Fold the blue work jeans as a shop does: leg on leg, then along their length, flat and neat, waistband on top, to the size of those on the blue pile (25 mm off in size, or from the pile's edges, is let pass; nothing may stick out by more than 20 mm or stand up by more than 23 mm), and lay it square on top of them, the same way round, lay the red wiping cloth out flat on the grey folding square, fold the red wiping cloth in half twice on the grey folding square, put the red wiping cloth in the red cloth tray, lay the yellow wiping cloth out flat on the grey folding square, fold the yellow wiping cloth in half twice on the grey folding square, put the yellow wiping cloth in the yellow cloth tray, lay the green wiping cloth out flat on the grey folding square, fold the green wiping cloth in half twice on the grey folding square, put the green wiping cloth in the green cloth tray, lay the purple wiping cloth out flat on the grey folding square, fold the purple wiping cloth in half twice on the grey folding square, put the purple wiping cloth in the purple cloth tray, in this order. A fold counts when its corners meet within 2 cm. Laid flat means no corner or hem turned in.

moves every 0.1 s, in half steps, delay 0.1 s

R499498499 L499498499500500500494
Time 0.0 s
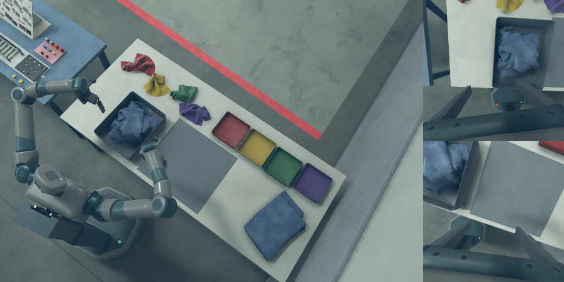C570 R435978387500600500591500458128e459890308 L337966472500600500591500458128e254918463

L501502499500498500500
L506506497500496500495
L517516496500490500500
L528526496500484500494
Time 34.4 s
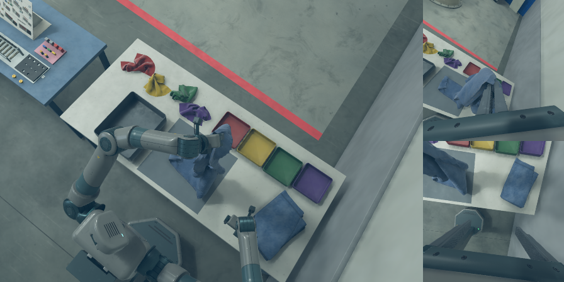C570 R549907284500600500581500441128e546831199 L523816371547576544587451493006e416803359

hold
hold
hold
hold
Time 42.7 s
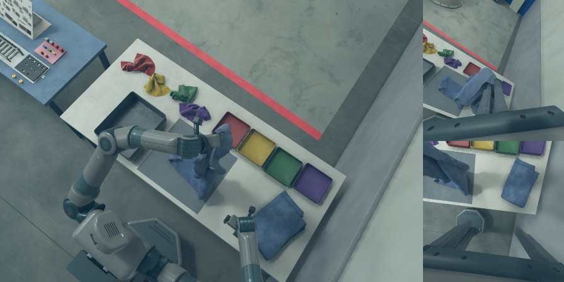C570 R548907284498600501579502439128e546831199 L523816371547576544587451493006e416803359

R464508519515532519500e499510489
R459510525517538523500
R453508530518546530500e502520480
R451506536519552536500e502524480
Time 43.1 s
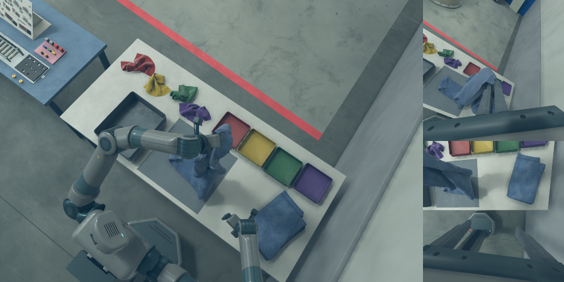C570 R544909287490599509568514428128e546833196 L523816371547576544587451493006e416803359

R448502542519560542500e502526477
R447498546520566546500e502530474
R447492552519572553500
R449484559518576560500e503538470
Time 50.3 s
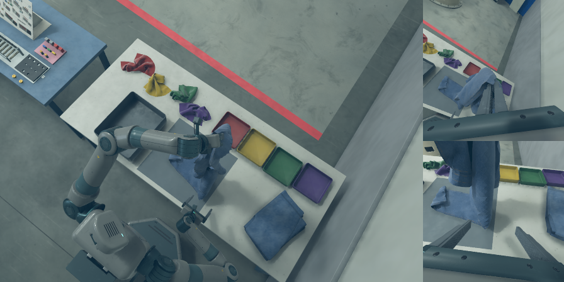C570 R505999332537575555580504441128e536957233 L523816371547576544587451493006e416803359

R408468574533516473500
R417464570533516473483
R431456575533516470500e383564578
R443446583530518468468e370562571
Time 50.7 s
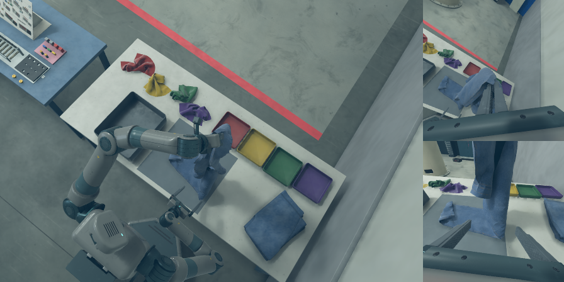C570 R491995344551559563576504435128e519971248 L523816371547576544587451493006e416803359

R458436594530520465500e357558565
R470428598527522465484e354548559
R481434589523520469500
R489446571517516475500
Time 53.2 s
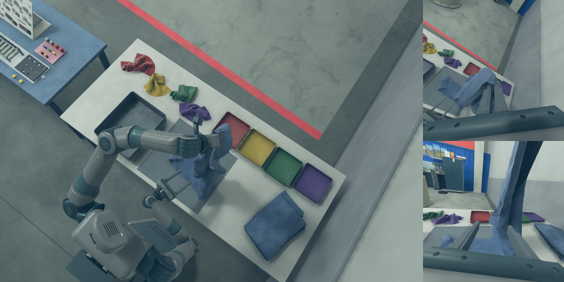C570 R483979368574526562564500423080e488982266 L522816371547576544587451493006e416803359

hold
hold
hold
hold
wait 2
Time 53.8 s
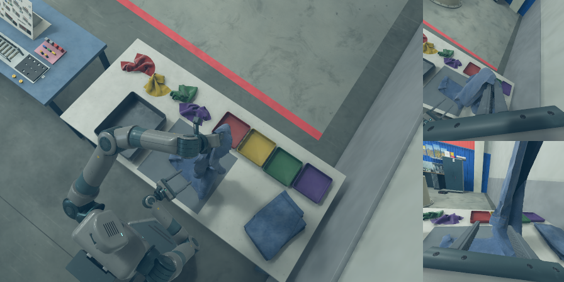C570 R483979368574526562564500423080e488982266 L522816371547576544587451493006e416803359

hold
hold
hold
R503498497501496499505
R510500495503494497511
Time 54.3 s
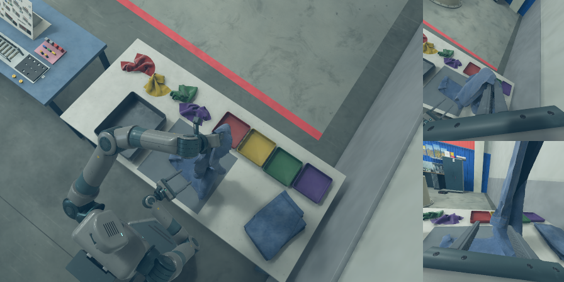C570 R483979368574526562564500423080e488982266 L522816371547576544587451493006e416803359

R521502492504488496500
R531502493505486494505
R539504493507482493500
R544506494508482491506
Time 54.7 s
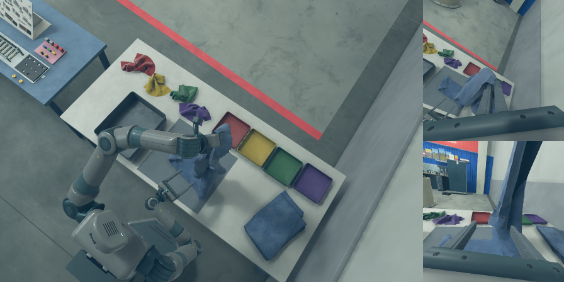C570 R486980368572523566567500426096e493981262 L522816372547576544587450493006e416803359

R544508499507482493500
R538508505505486494500
R535508515
R532508524
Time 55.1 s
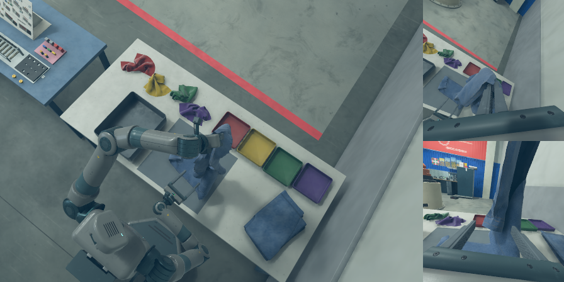C570 R493981367566518573574500433102e503979255 L523816371547576544587451493006e416803359

R536508535e525486517
R537508542
R539508544
R534506542
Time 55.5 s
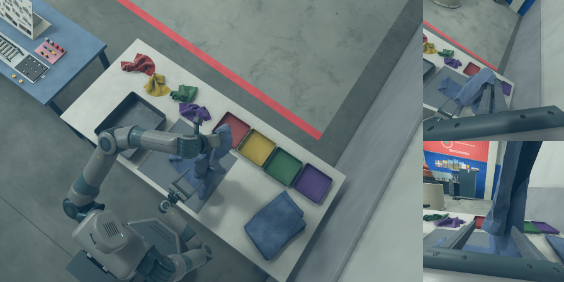C570 R499983372565517574575500434102e507977256 L523816371547576544587451493006e416803359

R527504536
R518502527e512488519
R511500515
hold
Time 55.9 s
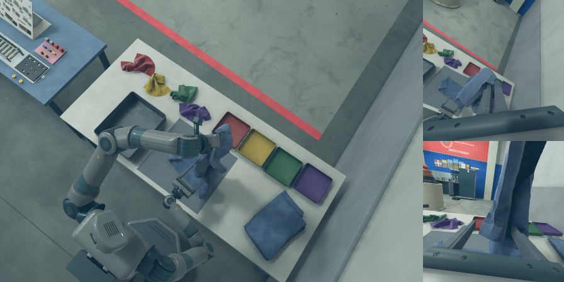C570 R504984378565517574575500434102e509975260 L523816371547576544587451493006e416803359

hold
hold
hold
hold
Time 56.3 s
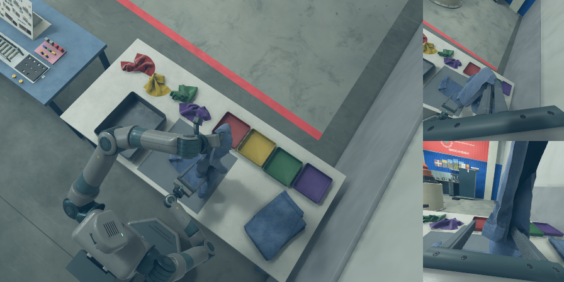C570 R505984379565517574575500434102e510974260 L523816371547576544587451493006e416803359

R499498499
R500498500
hold
hold
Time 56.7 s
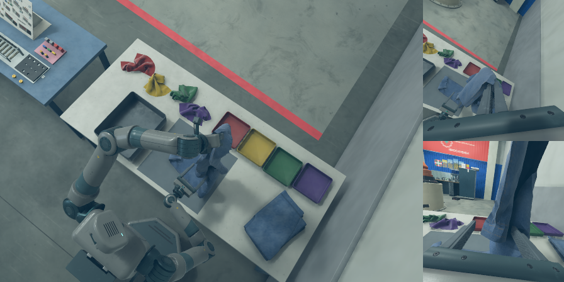C570 R505984379565517574575500434102e510974260 L523816371547576544587451493006e416803359

hold
hold
hold
hold
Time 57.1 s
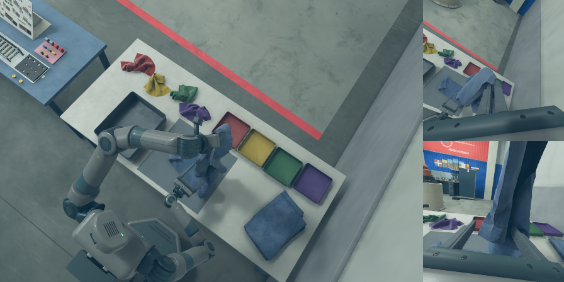C570 R505984379565517574575500434102e510974260 L523816371547576544587451493006e416803359

hold
hold
hold
hold
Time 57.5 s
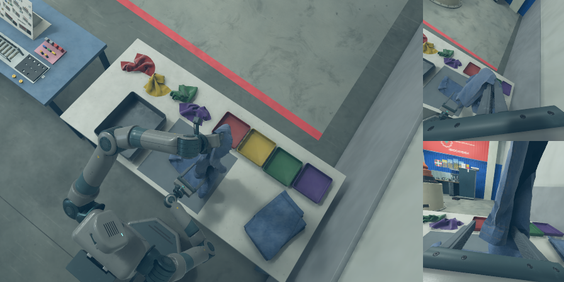C570 R505984379565517574575500434102e510974260 L523816371547576544587451493006e416803359

hold
hold
hold
hold
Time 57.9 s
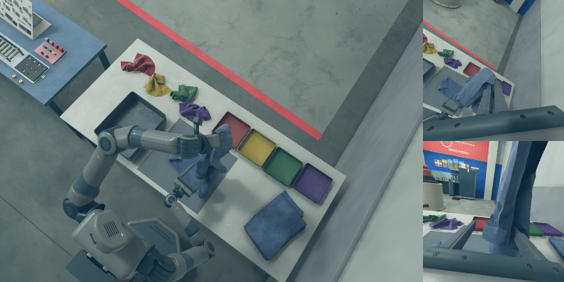C570 R505984379565517574575500434102e510974260 L523816371547576544587451493006e416803359

hold
hold
hold
hold
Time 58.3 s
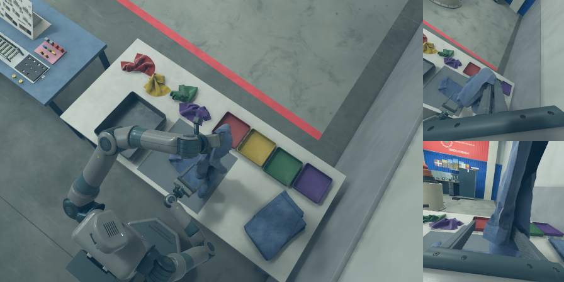C570 R505984379565517574575500434102e510974260 L523816371547576544587451493006e416803359

hold
hold
hold
hold
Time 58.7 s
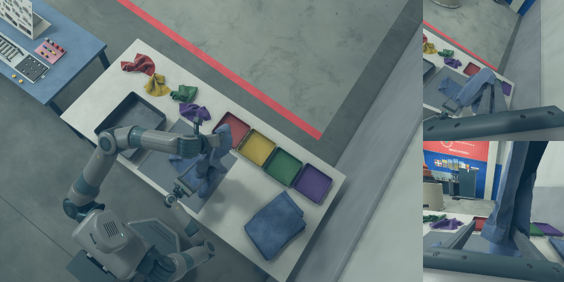C570 R505984379565517574575500434102e510974260 L523816371547576544587451493006e416803359

hold
hold
hold
hold
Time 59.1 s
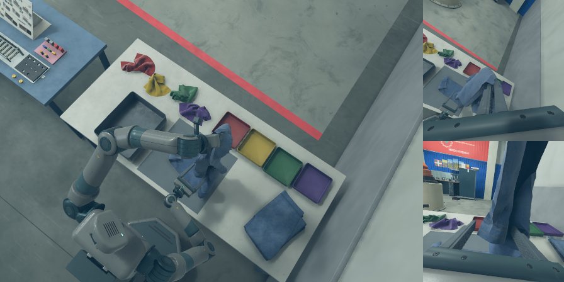C570 R505984379565517574575500434102e510974260 L523816371547576544587451493006e416803359

hold
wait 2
R496498502500500500491
R496498507500500500483
R498498511
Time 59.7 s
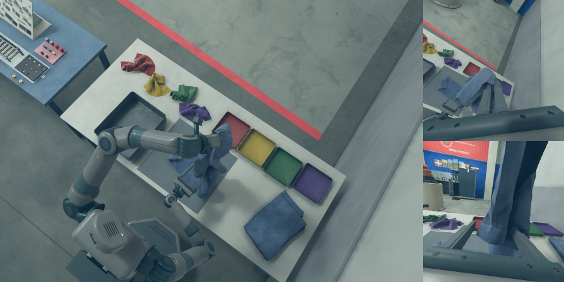C570 R505984379565517574575500434093e510974260 L523816371547576544587451493006e416803359

R499498516500500500485
R502498515
R505496515500500500485
R508498512
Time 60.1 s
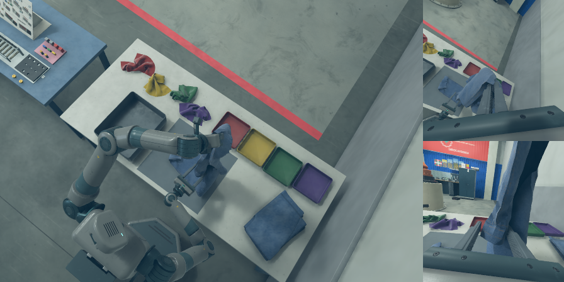C570 R505984382565517574575500434070e509974262 L523816371547576544587451493006e416803359

R506498511
hold
hold
hold
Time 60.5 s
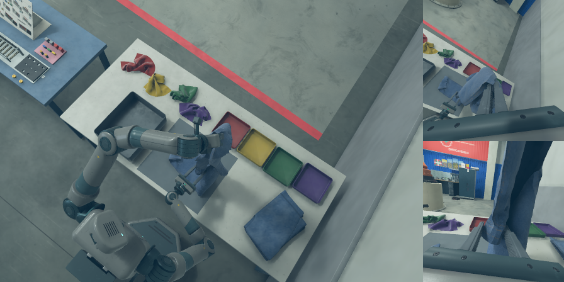C570 R507984384565517574575500434055e509974263 L523816371547576544587451493006e416803359

R499496499501500499490
R499496499501500499490
R499498499500500500496
hold
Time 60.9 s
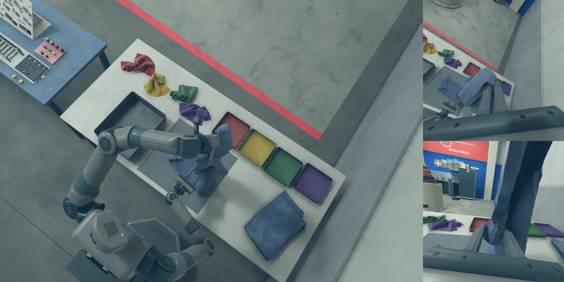C570 R507984384565517574575500434045e509974263 L523816371547576544587451493006e416803359

hold
hold
R496498499500500500490
R496498499501500499490
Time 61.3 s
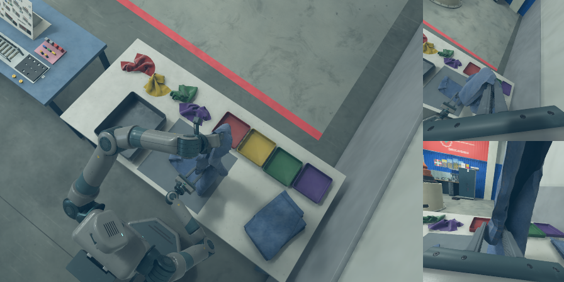C570 R507984384565517574575500434041e510974263 L523816371547576544587451493006e416803359

R496498499501500499497
hold
hold
hold
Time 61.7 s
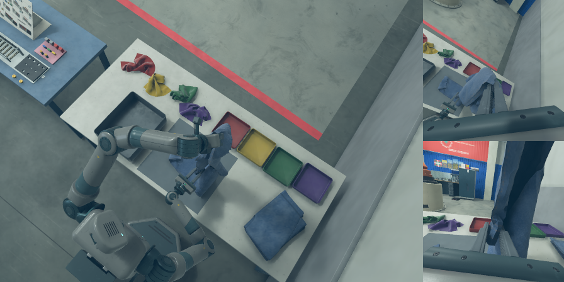C570 R507984384565517574575500434028e509974263 L523816371547576544587451493006e416803359

hold
hold
hold
hold
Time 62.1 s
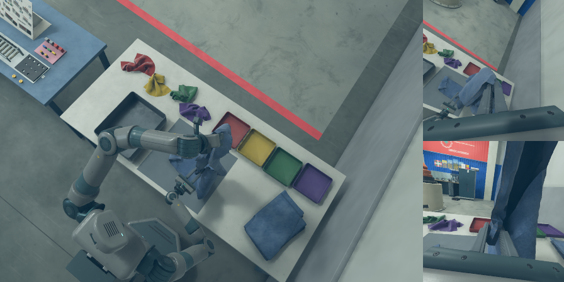C570 R507984384565517574575500434028e509974263 L523816371547576544587451493006e416803359

hold
hold
hold
hold
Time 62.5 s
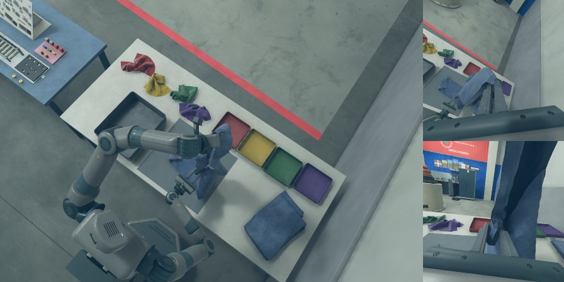C570 R507984384565517574575500434028e509974263 L523816371547576544587451493006e416803359

hold
hold
hold
hold
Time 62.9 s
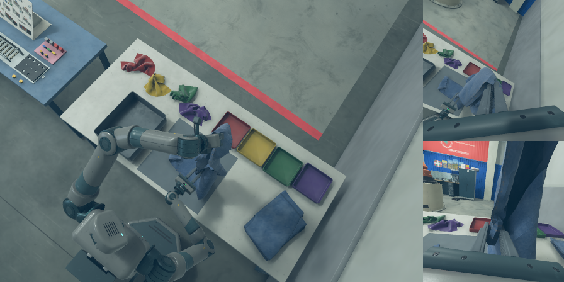C570 R507984384565517574575500434028e509974263 L523816371547576544587451493006e416803359

hold
hold
hold
hold
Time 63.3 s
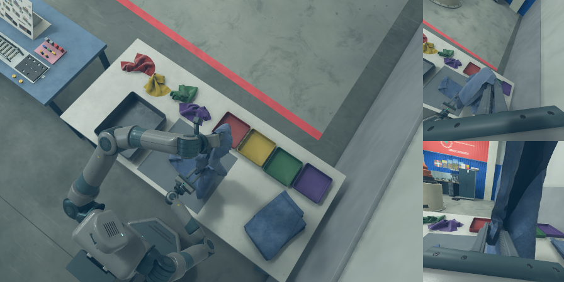C570 R507984384565517574575500434028e509974263 L523816371547576544587451493006e416803359

hold
hold
hold
hold
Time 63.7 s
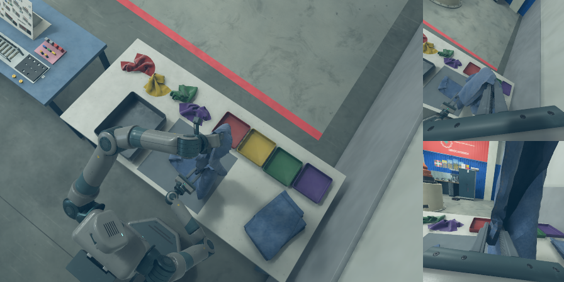C570 R507984384565517574575500434028e509974263 L523816371547576544587451493006e416803359

hold
hold
hold
hold
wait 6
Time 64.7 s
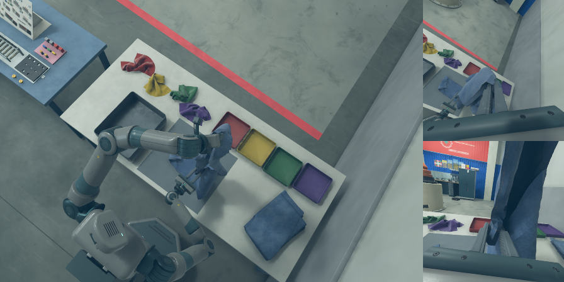C570 R507984384565517574575500434028e509974263 L523816371547576544587451493006e416803359

hold
hold
hold
hold
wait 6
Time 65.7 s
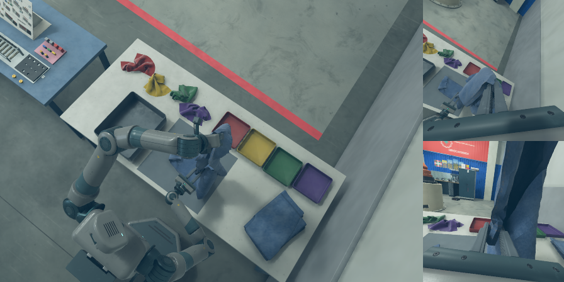C570 R507984384565517574575500434028e509974263 L523816371547576544587451493006e416803359

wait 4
R499496499500500500490
R499496499500500500490
R499496499500500500496
hold
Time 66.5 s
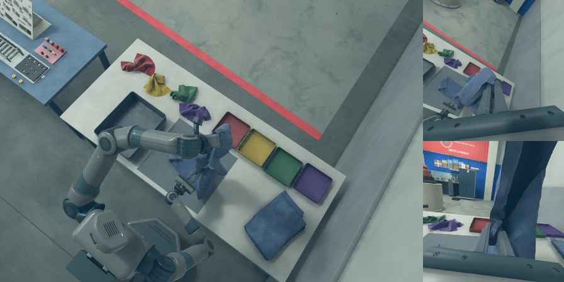C570 R507984384565517574575500434018e509974263 L523816371547576544587451493006e416803359

R496498499500500500493
R496498499500500500493
hold
hold
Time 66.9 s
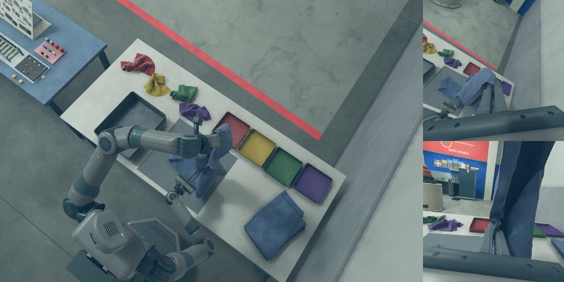C570 R507984384565517574575500434005e509974263 L523816371547576544587451493006e416803359

hold
hold
hold
hold
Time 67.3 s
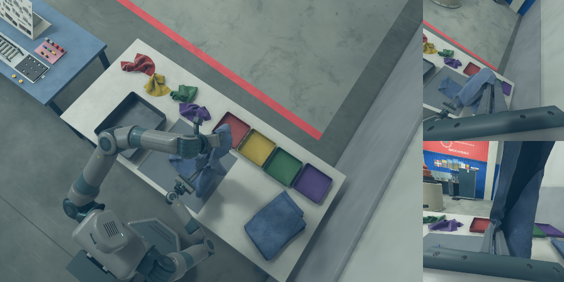C570 R507984384565517574575500434005e509974263 L523816371547576544587451493006e416803359

hold
hold
hold
hold
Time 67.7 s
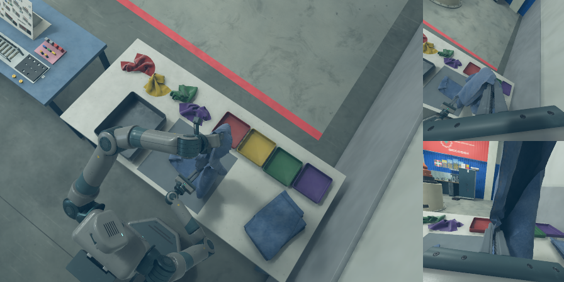C570 R507984384565517574575500434005e509974263 L523816371547576544587451493006e416803359

hold
hold
hold
hold
